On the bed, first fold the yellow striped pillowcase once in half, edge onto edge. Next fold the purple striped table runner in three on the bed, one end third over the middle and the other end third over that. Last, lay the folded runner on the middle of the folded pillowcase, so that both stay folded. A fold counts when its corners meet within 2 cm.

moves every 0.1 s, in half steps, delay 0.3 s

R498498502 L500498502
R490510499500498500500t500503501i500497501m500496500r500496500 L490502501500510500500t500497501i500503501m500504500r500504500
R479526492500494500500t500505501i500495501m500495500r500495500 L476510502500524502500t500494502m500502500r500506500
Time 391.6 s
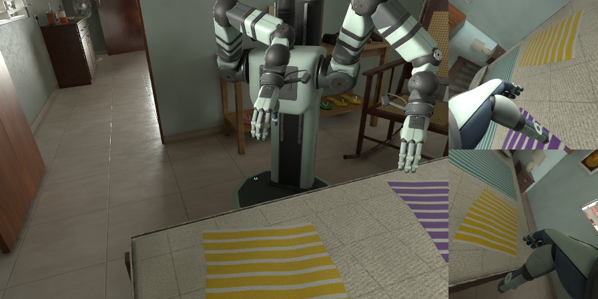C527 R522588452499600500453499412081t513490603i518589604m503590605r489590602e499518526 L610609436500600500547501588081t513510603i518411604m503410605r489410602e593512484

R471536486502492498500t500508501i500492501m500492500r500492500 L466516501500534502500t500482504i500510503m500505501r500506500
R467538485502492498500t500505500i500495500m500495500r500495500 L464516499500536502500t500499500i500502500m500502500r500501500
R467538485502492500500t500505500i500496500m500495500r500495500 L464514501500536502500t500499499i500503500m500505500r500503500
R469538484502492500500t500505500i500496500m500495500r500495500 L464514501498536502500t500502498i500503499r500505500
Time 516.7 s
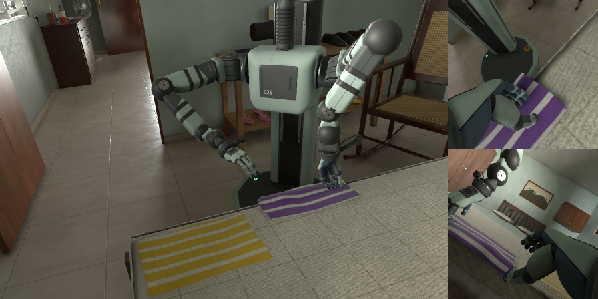C527 R513641478551573454524437426060t513503604i518576606m504576605r490576602e435584545 L581650469529585457517451415030t512482604i517440605m503439605r489439602e596535462

R518512499475490510500
R508504501
R502500502
hold
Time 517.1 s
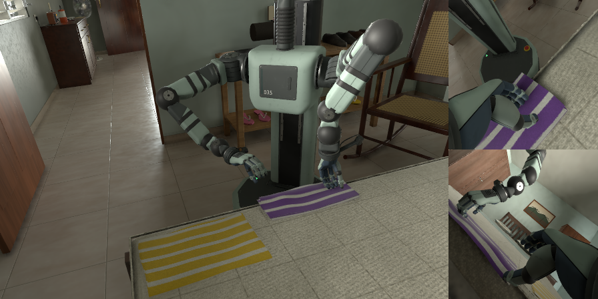C527 R518644476548566443538425445060t513503604i518576606m504576605r490576602e439591541 L581650469529585457517451415030t512482604i517440605m503439605r489439602e596535462

hold
hold
R502500500500508502500 L502492500
R504500498500518502500 L500482500m500501501
R504500498502522500500 L500478502
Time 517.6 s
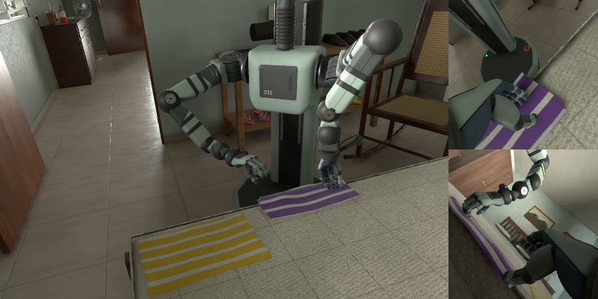C527 R519645476549564441540423450060t513503604i518576606m504576605r490576602e440593540 L581650469529585457517451415030t512482604i517440605m503439605r489439602e596535462

R504500498502520500500 L500476504t500502500i500497500m500498500r500498500
R504500498500520500500 L497476510498502496500t500506500i500494500m500494499r500494500
R504500498500522500500 L493474519495502490500t500501500i500498500m500498499r500498500
R502500498502522500500 L492474521493502489500t500503500i500497500m500496500r500497500
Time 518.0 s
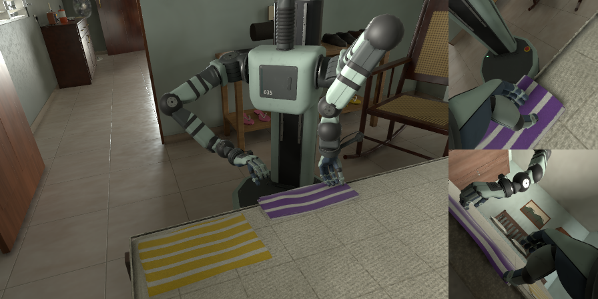C527 R519645476541565436534424445060t513503604i518576606m504576605r490576602e441596540 L581647468529585457517451415030t512482604i517440605m503440606r489439602e597532464

R504500498502520500500 L492476523493502489500t500505500i500495500m500495500r500495500
R504500496500520502500 L492482525493502489500t500509500i500491500m500491500r500491500
R504500496500522502500 L490488529493502489500t500510500i500490500m500490500r500490500
R504500498500522500500e526546504 L488492531493502489500
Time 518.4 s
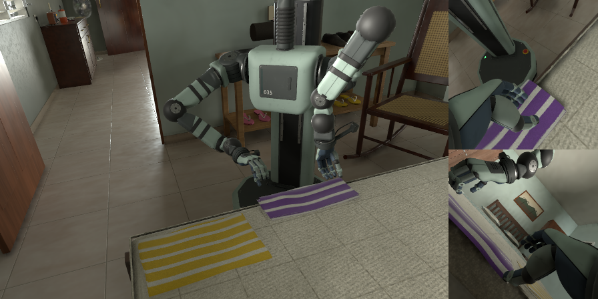C527 R520646475530566431525425439060t513503604i518576606m504576605r490576602e444603540 L580641472534581453513447416038t512486604i518435605m503435605r489435602e593528467

R504500498500522500500e527552514 L488494531491504491500
R504500496500520500500e530554520 L488500529491504493500
R504500496502520500500e532552522 L490506529493502492500
R504502496502522502500e538552521 L490512527493502492500e448522502
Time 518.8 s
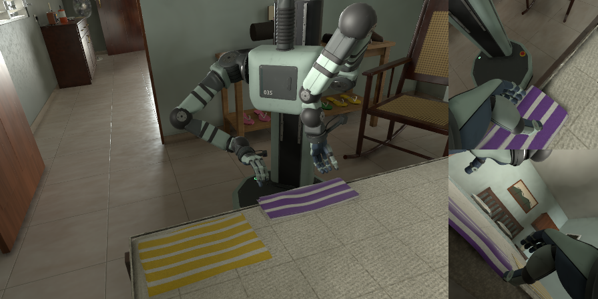C527 R520646473519566427516425436060t513503604i518576606m504576605r490576602e448611540 L578639478540576448506441419058t512496604i518425605m503425605r489425602e582525471

R506504496500520502500e542552523 L490516525491504493500e451536492
R510514495498512500500e538544523 L496530526487504493500e439552491
R515526493496504500500e530536522 L502544524485506493500e424562500
R519532490494502500500e529530518 L513554515487506493500
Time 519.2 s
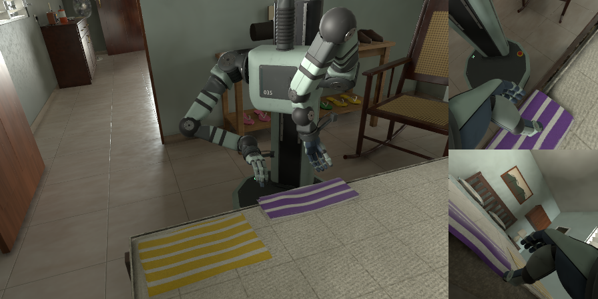C527 R521646472507567426506426433060t513503604i518576606m504576605r490576602e456622544 L575640484543570443501436423059t512496604i518425605m503424605r489424602e571527473

R519534490494500498500e529524510 L520558504488504497500
R515536491494500498500 L520552494490504499500
R509538491492500501500 L511542489492504499500
R505530490 L505530490
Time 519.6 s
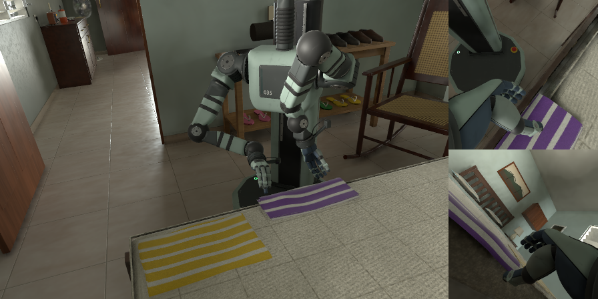C527 R523651470504565424504424435060t513503604i518576606m504576605r490576602e463631549 L576649487544563436495430429059t512496604i518425605m503424605r489424602e556540472

R503520490 L504522494498502498500
R504514494 L504516496
R502510496 L502510498500500500500
hold
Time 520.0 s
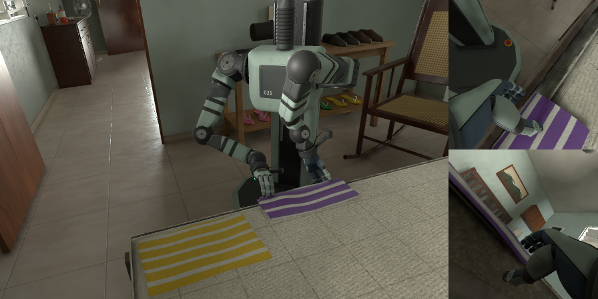C527 R525659468504562421504421438060t513503604i518576606m504576605r490576602e468634549 L579658485544558431493426433059t512496604i518425605m503424605r489424602e549552472

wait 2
Rm499499500
Rt500503500 Lt500496500i500502500m500501500r500501500
Rt500502500m499500500r500497500 Lr500504500
R500496500t500509500i500497500m500498500r500495500 L500496498t500488500i500506500m500503500r500506500
R502494498t500502500i500500499m500499500r500500499 L500494498t500495500i500503500r500502500
R502494496t500504500i500497500m500496500r500498500 L500496498t500494500i500505500m500505500r500503500
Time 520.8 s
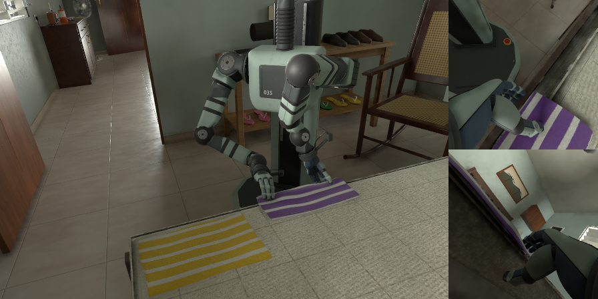C527 R526661467504562421504421438060t513503604i517576606m503576605r490576602e469634549 L579660485544557431492426434060t513497604i518425605m503424605r489424602e549554472

R502494496t500503500i500495500m500495500r500496500 L500496496t500495500i500504500m500505500r500504500
R502492496t500505500i500493500m500494500 L500494496i500505500m500505500r500505500
R502492496t500505500m500495500r500495500 L502494496t499495500i500505500m500505500r500505500
R500492496i500495500m500494500r500495500 L502494496t499496500i500505500m500505500r500505500
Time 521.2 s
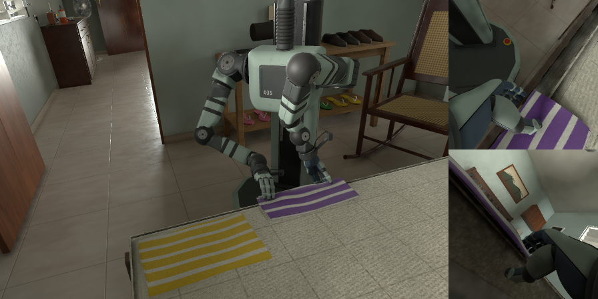C527 R526661466504562422504421438054t513508604i517575605m503575605r490574602e469634548 L579660484544557431492426433052t513493604i518429605m503427605r489428602e549553472

R500492498t500504500i500495500m500495500r500495500 L500494496t499496500i500505500m500505500r500505500
R500494498i500494500m500495500r500495500 L500494496t500496500i500504500m500505500r500505500
R502494496t500503500i500495500m500495500r500495500 L500496496t500496500i500504500m500505500r500505500
R502494496t500504500i500495500m500495500r500495500 L500494496t500495500i500504500m500505500r500505500
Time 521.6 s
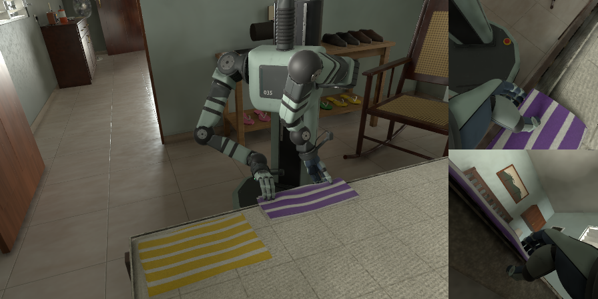C527 R526659465504562422504421438043t513513604i517568605m503569605r490568602e468633547 L579659483544558431492426433041t513488604i517435605m503433605r489434602e550552471

R502494498i500495500m500495500r500495500 L500494496i500504500m500505500r500505500
R500494498t500505500i500495500m500495500r500495500 L502494498t500495500i500504500m500505500r500505500
R500492496t500507500i500495500m500495500r500495500 L502494498i500504500m500505500r500505500
R500492496t500504500i500495500m500495500r500495500 L500494496t500496500i500505500m500505500r500505500
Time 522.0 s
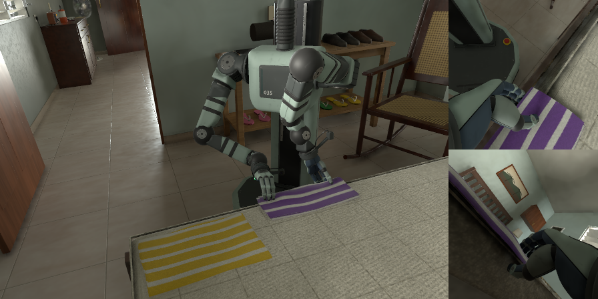C527 R526658464504562422504421438032t513517604i517561605m503561605r490561602e468633547 L579657482544558431492426433030t513483604i517441605m503440605r489441602e551550471

R498490496t499504500i500495500m500495500r500495500 L496490496t500495500i500505500m500504500
R494486494t499504500i500495500m500494500r500495500 L492484497i500505500m500504500r500503500
R494484496i500495500m500494500r500495500 L496482498t499495500i500505500m500505500r500505500
R498484500t501500500i500495500m500494500r500495500 L500484500t499495500i500505500m500505500r500505500
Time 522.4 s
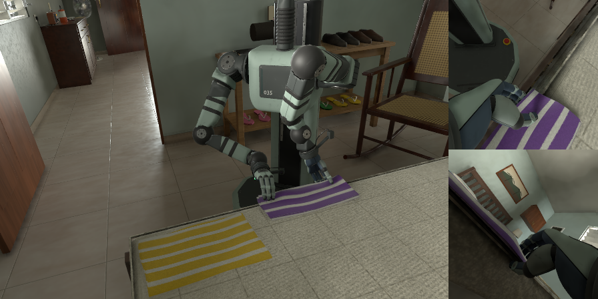C527 R526657463504562422504421438022t513522604i517557605m503557605r490556602e468632546 L579656481544558431492426433022t513480604i517444605m503445605r489446602e552549471

R500484500t500499500i500495500m500494500r500495500 L502486500t500494500i500506500m500506500r500506500
R502486500i500494500m500494500r500495500 L502488502t500494500i500506500m500506500r500506500
Ri500494500m500494500r500494500 L500492502t500493500i500506500m500506500r500506500
R500496502i500494499m500493499r500494500 Lt500492499i500507499m500506499r500506500
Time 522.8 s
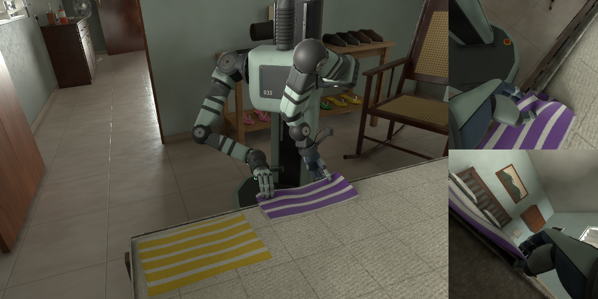C527 R525654463504562422503421438012t512525605i517550606m503549606r490549602e466631545 L578653480543558431492426433012t513475605i517450606m503451606r489452602e554545472

Ri500493499m500493499r500494500 Lt500490499i500508498m500506499r500505499
R500498500 L502498500t501483495i499509497m501505498
R504484496508500499500i500496499r500497499 L504484494508496503500t503467486i498518492m501509495
R505468490518500501500t502517496i499493498m501494497e489484487 L507468485516494505500t506454474i497526486m502514492
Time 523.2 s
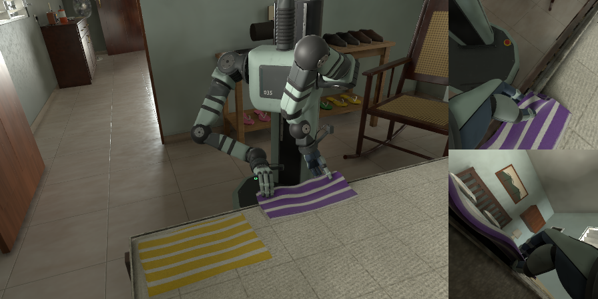C527 R525652462504562421504421438008t512524605i517545606m503544606r490544603e466631545 L578651480543558431492426433005t513473606i518454606m503457606r489457603e554543472

R507460485522500502500t504532487i498486493m502490494e486478481 L509460481521492506500t506454471i497528484m502514491
R505458488522498500500t506543476i497478487m503486491e488476475 L507462483521492506500m503514492
R506472494514498501500 L503474490512494505500
R502490498t506540477r500499500
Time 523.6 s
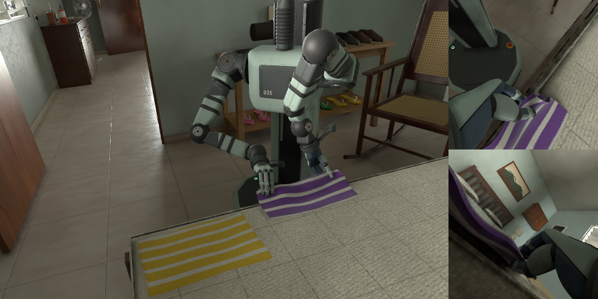C527 R525650462504565424503424435006t512522605i518541605m503540606r490539602e465629543 L578649479544561434494429430002t513472606i518456606m502459606r489460603e562538470

R500496500t506540477i497477486 Lt506455472
Rt506540477i497476486
hold
Rt506540477
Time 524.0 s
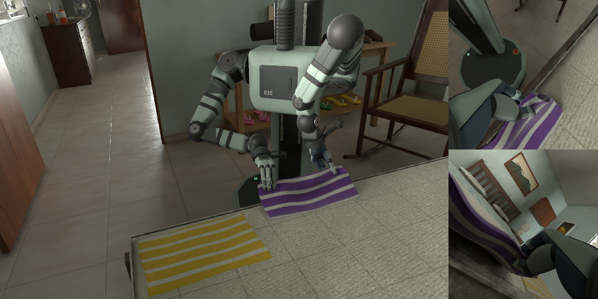C527 R526644460504574433505433426001t513526604i518541605m503539606r490539602e463626540 L579643476544570444500437422001t513471606i518456606m503459606r489460603e574531469

Ri497475485
Rt506541476 L500500502
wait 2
R503466488 L507466489
R504432476498500498500 L512432477498502498500
R503418468e497470466 L510420469496502500500
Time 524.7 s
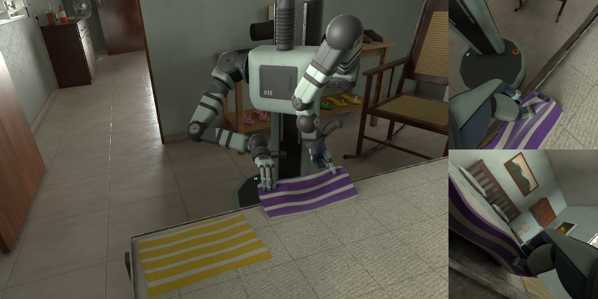C527 R526643459504574433505433426001t513527604i518542605m503539606r489540603e463626540 L579643476544570443500437422001t513471606i518456606m503459606r489460603e574531469

R499422464498502500500e493468468 L501422464
R487428457e484460473 L491430457498502504500
R476434448e475460484 L478436448499502508500
R461444441502502500500e472470498 L463446443499502510500
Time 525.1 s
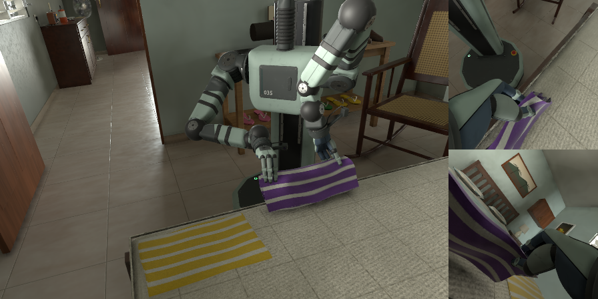C527 R526630453504573432504432427001t513527604i518542605m503539606r489540603e463621535 L581630471543569442499436424001t513471606i518456606m503459606r489460603e583521475

R449456440e476482506 L451456440499504512500
R435470443502502500500e481490512 L439470441499504514500
R427482446502502500500e485492509 L429480443497506516500
R422492448502504500500e485490507 L422490448497506516500
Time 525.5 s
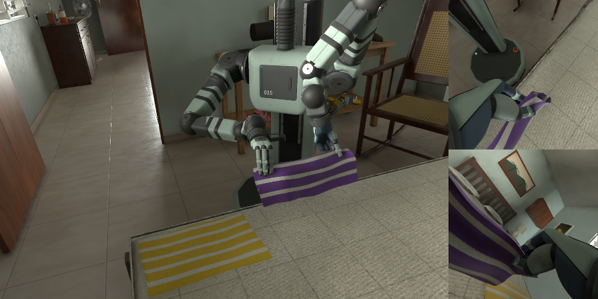C527 R520617441502574432503432426001t513527604i518542605m503539606r489540603e459614531 L575617459538571441502435424001t513471606i518456606m503459606r489460603e592514482

R418496448500504500500e486486503 L420496450495506516500
R416498448500504500500e488484501 L418498448495508516500
R414498451500504500500e490482497 L418498448495508516500
R416498450e493482492 L416498450495508514500
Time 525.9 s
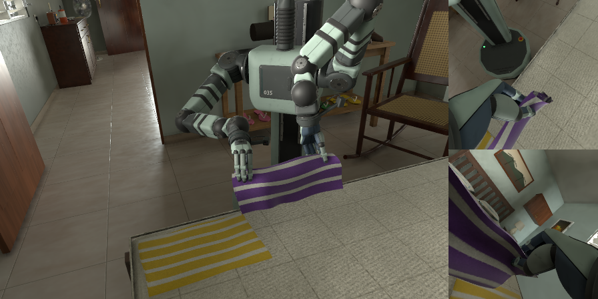C527 R504614429500575433501433425001t513527604i518542605m503539606r489540603e455611532 L558613447527574439506435424001t513471606i518456606m503459606r489459603e589515481

R416498450498504500500e497480488 L418500452495508512500
R414502453e499480486 L416504452497508510500
R414504455498504500500e503480482 L414506455497508508500
R412506457498506500500e506480479 L414506457496506504500
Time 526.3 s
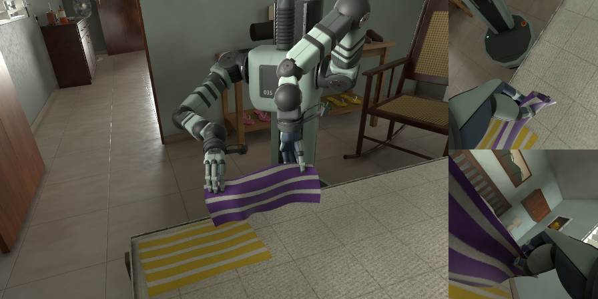C527 R485614417499574433499433426001t512527604i518542605m503539606r489540603e452608532 L540613435515575435509434426001t513471606i518456606m503459606r489459603e580519477

R414508459e512478475 L414508459498506502500
R419514462498504502500e518480471 L419514462498508502500
R423518464498504502500e525480466 L423518464496508502500
R436528471498504500500 L436526471494506500500
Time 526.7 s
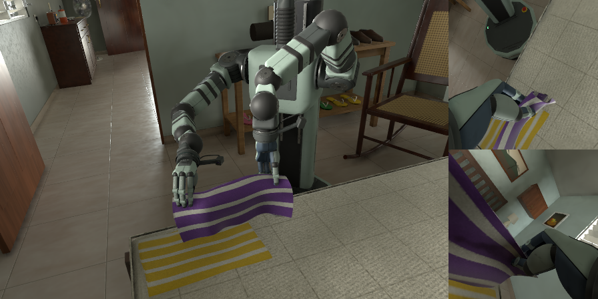C527 R468615408497574433496432426001t512527604i518542605m503539606r489540603e453603529 L523615426509574433508433427001t513471606i518456606m503459606r488459603e566528475

R446538480496504500500 L450538480494504500500
R463550493494504502500 L467550493494502500500
R476556504492502503500 L480556502492502501500
R485558515492502501500 L489558513490502501500
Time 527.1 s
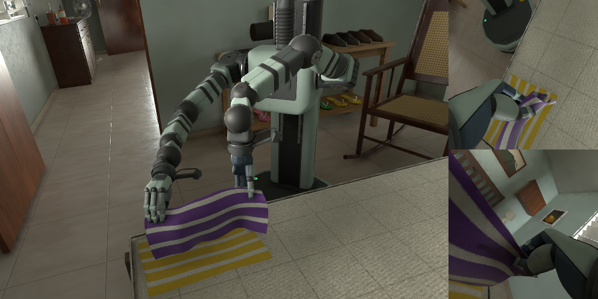C527 R450621400495573432494431427000t512527604i518541605m503539606r489540603e457599522 L504620418505573431504431428001t513471606i518456606m503459606r488459603e550542476

R490556525492502501500 L494556523490500501500
R489554533492500501500 L495552533492500501500
R489546533492500501500 L495546535492500501500
R491544533 L495544533494500500500
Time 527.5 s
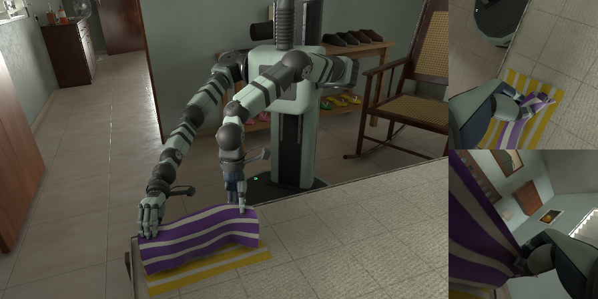C527 R444633401494569428494427431000t512527604i518541605m503539606r489540603e463602519 L500633418504569427503427431001t513471606i518456606m503459606r488459603e545552476

R494540531496502502500 L496540528496500500500
R494536525 L496538524
R496534520t506540478i497476486m502487492 L498534520498500500500t506456473i497526485
R497524514502500500500t504531486i498484492m501494495r500504500 Lt504466483i498518491m501507495r500498500
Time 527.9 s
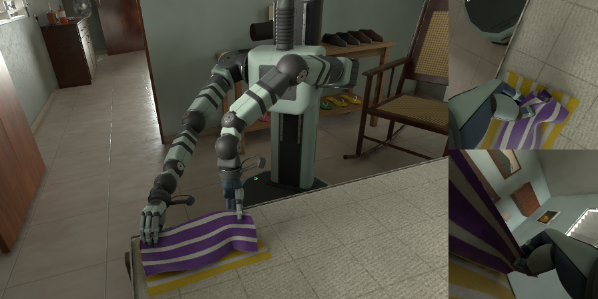C527 R442642406494566425494425434000t512527604i518541605m503539606r489540603e463609524 L498642424504565424504424435001t513471606i518456606m503459606r488459603e542555478

R499512508502500500500t501511496i500502498m500509498r499516502 L502502504t501489495i499500498m500492499r500490500
R502496500t500495500i500515501m500515500r500516500 L502494500t500507499i500486500m501485499r500485499
R502492502t501492500i500518500m502516499 L502492504t500510499i500486499m501487499r501485499
R499490514t500489500i499516499m502514499r501507499 L499492514t500512499i500486498m501488499r502489499
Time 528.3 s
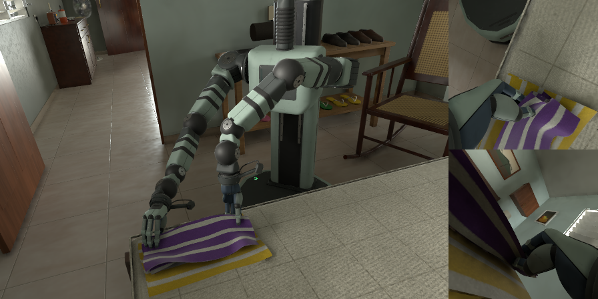C527 R441649410494564424495423436002t512527604i518542605m502541606r489542603e463612525 L497649428505564423503423436002t512471606i518455606m502457606r488457603e540558479

R494490531t500494500i500506499m501507499r500505499e469516541 L494492527t500507500i500494499m500495500r501495500
R491488541m500502500r500503499e464518551 L489490539t500502500i500499500
R489486541t500500501i500498501e464512549 L489488541
R494490527 L494492527t500499500
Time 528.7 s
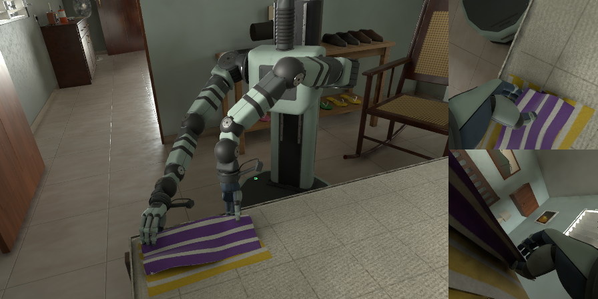C527 R441648411494564424495423436024t513522604i518558605m503557605r489556603e461613527 L497648429505564424504423436023t512479604i518442605m503443605r489442602e541557479

hold
Rt500501500
L502498500
hold
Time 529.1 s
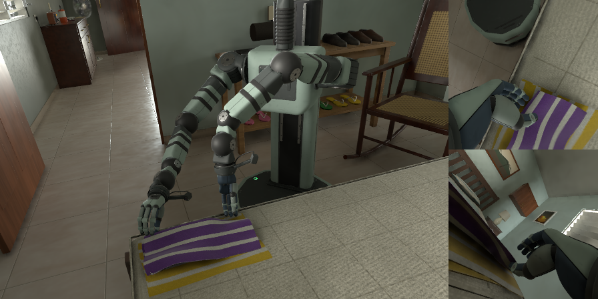C527 R438646419494564424495423436027t513519605i518559606m503559605r489559602e454616538 L494646437505564423503423436027t512481604i518441605m503441605r490440602e539554482

L502498502
R502496502
R502494502
hold
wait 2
